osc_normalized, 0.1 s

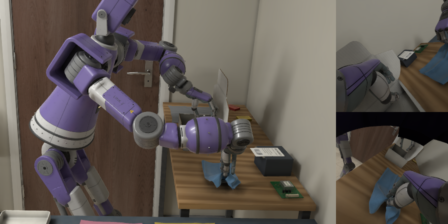R 552 -155 66, -1 2 -100, -18 98 2, 0, tips 15 38 125, 22 51 126, 5 49 126, -13 47 122. L 450 160 143, 25 0 -97, -97 1 -25, 34, tips 15 -22 124, 21 -71 125, 4 -71 125, -13 -72 122. Base. Camera 539 -1510 748, -14 93 -33, 98 17 6

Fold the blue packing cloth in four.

[0.001, -0.029, -0.048, 0.000, 0.000, 0.000, 0.99, 0.000, 0.000, 0.000, 0.000, 0.000, 0.000, 0.000, 0.000, 0.000, 0.000, 0.000, 0.000, 0.000, 0.000, 0.000, 0.000, 0.000, 0.000, 0.30, 0.000, 0.000, 0.000, 0.000, 0.000, 0.000, 0.000, 0.000, 0.000, 0.000, 0.000, 0.000, 0.000, 0.000, 0.000]
